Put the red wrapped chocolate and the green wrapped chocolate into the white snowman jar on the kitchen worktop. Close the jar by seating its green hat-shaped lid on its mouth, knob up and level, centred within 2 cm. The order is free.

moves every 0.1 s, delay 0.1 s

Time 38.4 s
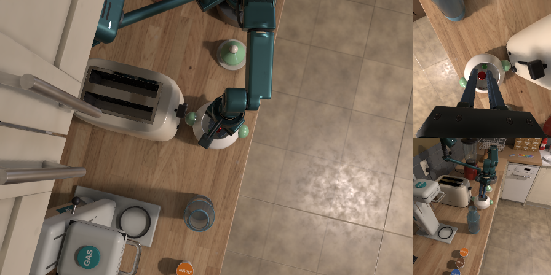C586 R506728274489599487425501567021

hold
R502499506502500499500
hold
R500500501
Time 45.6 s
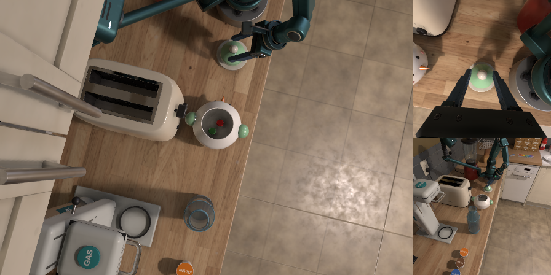C586 R516743331446584509516500599051

R500500500500500500460
R501500500500500500490
R500498500500499500490
R500494500500497500490
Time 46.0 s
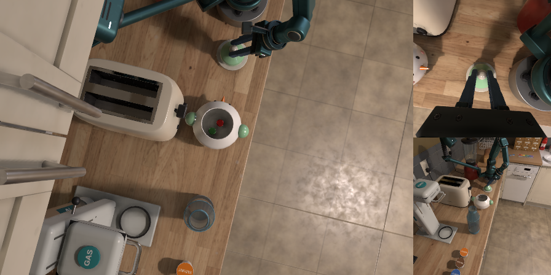C586 R517743331446584509516500599023

R499485500500493500500
R500475498500488500500
R499468495500483500500
R498465491500480501500
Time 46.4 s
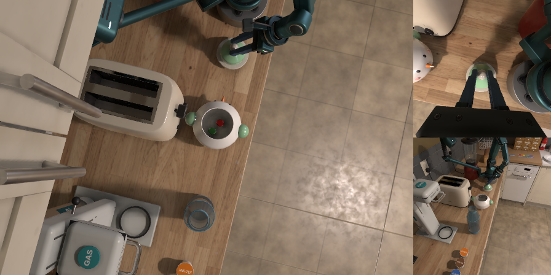C586 R516739331446584505510500599023

R497466484500478501500
R495470477500477501500
R494474470500477501500
R492478465500477501500
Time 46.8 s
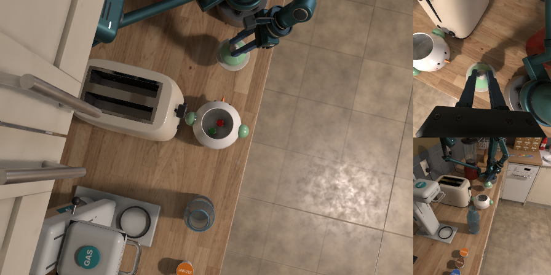C586 R516727325446584491484500599023

R492480461500477501500
R491482458500477500500
R491482457499476500500
R491483457499476501500
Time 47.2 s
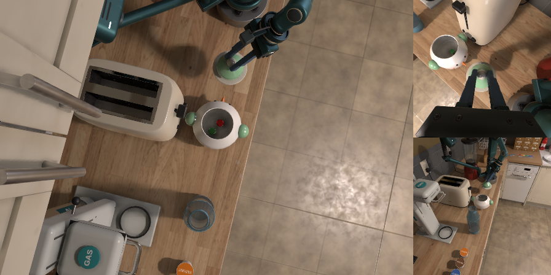C586 R513721313451584478459500591023

R492484460499478501500
R493486465499481501500
R494489472499485500500
R496493481499490500500
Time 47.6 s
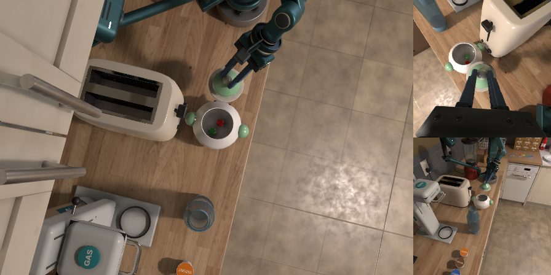C586 R511717302456584468441500581023

R498496489500494500500
hold
hold
hold
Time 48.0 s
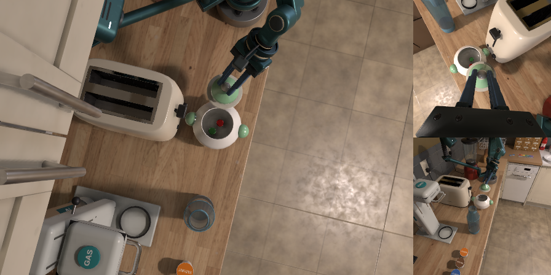C586 R510715297459584464434500575023

hold
R499499494500498500500
R497500486500495500500
R494500472500490500500
R492501460499486501500
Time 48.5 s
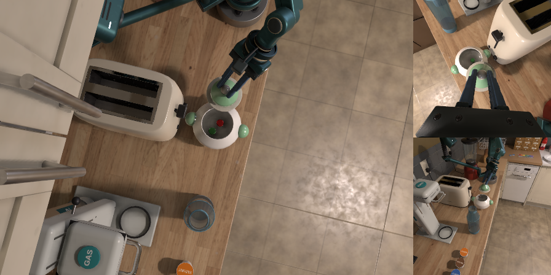C586 R509715294461584463431500573023

R490502452499483501500
R490505453499483501500
R492510463499486500500
R496515477499491500500
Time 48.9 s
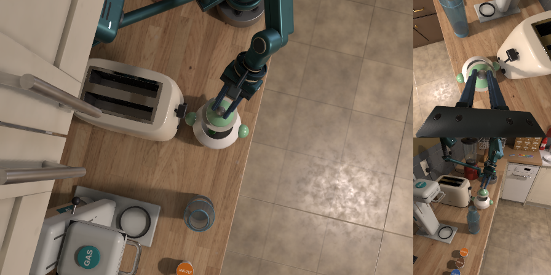C586 R506716280467584456420500560023

R498515489
R500512496
R500507499
hold
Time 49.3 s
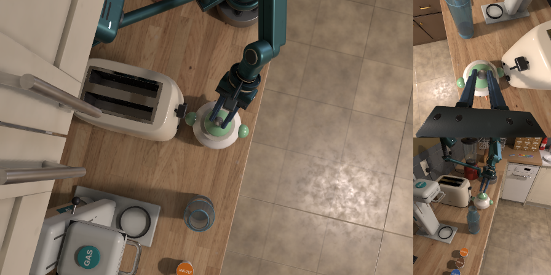C586 R505720276470584454417500555023

R500501500
hold
hold
R500500500500500500537
hold
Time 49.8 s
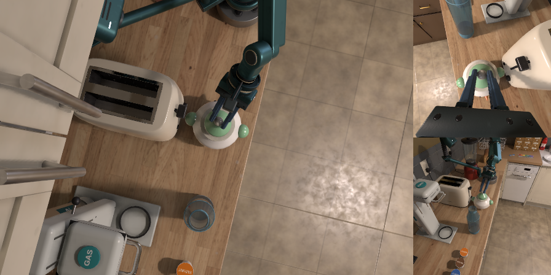C586 R505721276470584454417500555023

hold
hold
R501497501
R502490503
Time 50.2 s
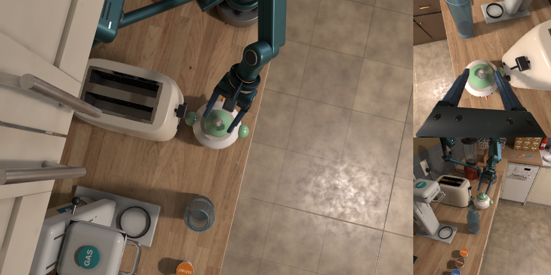C586 R505721276470584454416500555060

R505477507
R508462513
R511452516
R511451517
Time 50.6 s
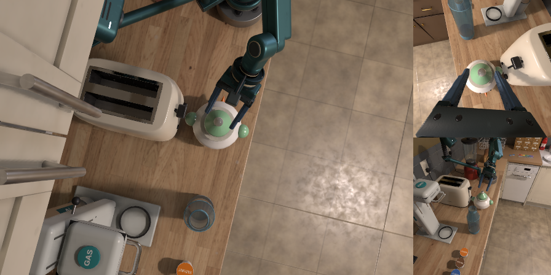C586 R507715278470583454417500555060

R509459515
R507471510
R504483506
hold
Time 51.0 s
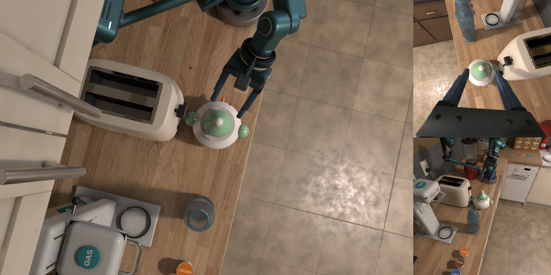C586 R510701283470584454416500555060

hold
hold
hold
hold
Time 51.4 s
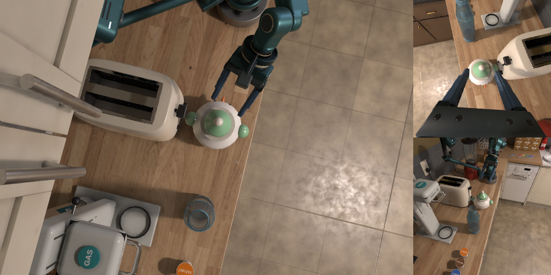C586 R510699283470584454416500555060

hold
hold
hold
hold
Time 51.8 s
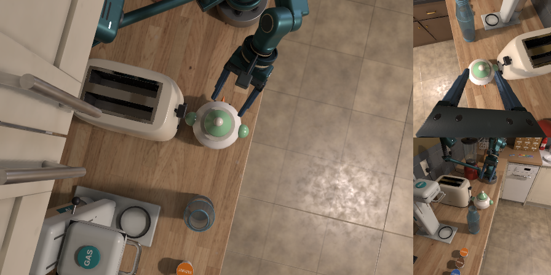C586 R510699283470584454416500555060

hold
hold
hold
hold
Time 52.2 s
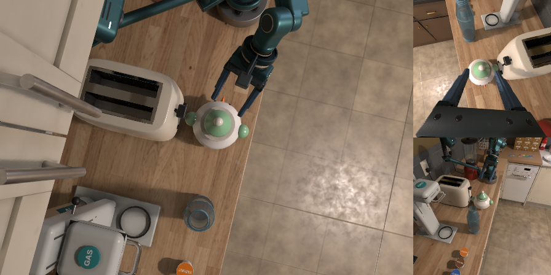C586 R510699283470584454416500555060

done
